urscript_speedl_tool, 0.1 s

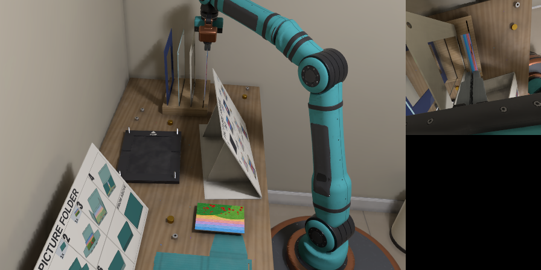R 50 735 1532, 0 100 1, 100 0 -5, 2. Base. Camera 1001, 3 61 79, 100 -4 0

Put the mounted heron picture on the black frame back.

speedl(in_tool([-0.192, -0.034, -0.111, -0.19, -0.19, 0.58]), a=5)
rq_move(255)
set_base([0.000, 0.000, 0.00])
